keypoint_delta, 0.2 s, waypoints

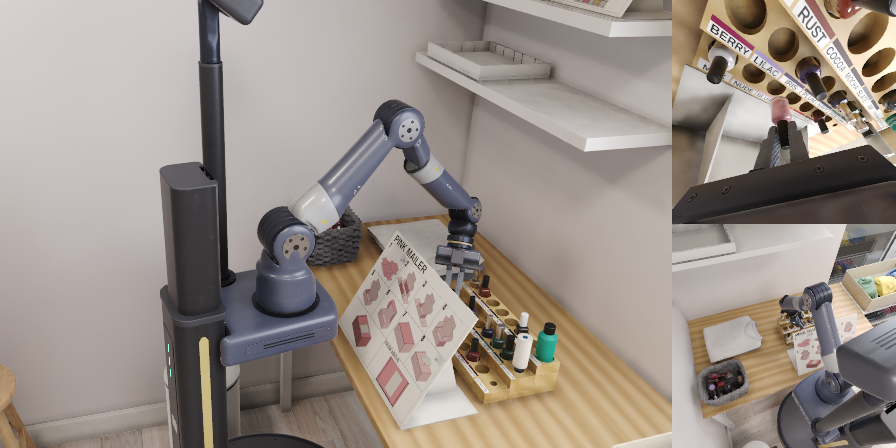R 338 904 1474, -14 85 -51, 97 0 -25, 15. Base. Camera 1034, 2 44 90, 100 -4 0

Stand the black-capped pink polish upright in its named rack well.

R501518501504499498495499500 B500500500
